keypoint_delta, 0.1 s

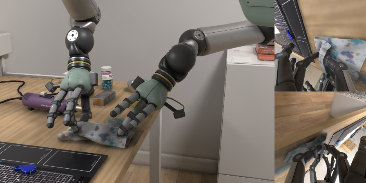R -36 339 742, -62 67 -41, -4 -55 -84, 0, tips 0 -4 141, 23 103 129, 0 12 148, -23 103 129. L -148 333 755, 3 81 -58, 40 52 75, 0, tips 0 8 145, 23 -77 145, 0 -7 148, -23 -78 145. Camera 366, 0 31 95, 100 1 0

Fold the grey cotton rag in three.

R501502502499498498499498498t500504498m500494498r500500500 L502501503496499496496498497t500477486i500499500m500536476r500499500
